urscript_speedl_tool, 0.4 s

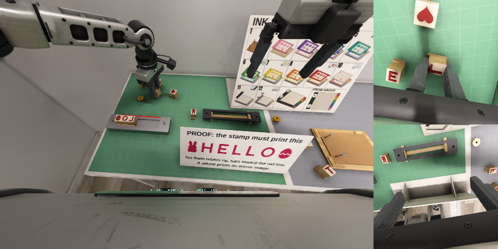R 202 173 241, 0 100 0, 100 0 0, 110. L -132 382 400, 0 100 0, -40 0 -92, 25. Base. Head 0 59. Camera 418, 0 86 52, 100 0 0

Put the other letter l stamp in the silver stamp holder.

speedl(in_tool([0.000, 0.000, 0.000, 0.00, 0.00, 0.00]), a=5) # right
rq_move(0) # right
speedl(in_tool([0.000, 0.010, -0.074, -0.02, 0.01, 0.17]), a=5) # left
rq_move(208) # left
set_base([0.000, 0.000, 0.000])
set_head([0.00, 0.00])
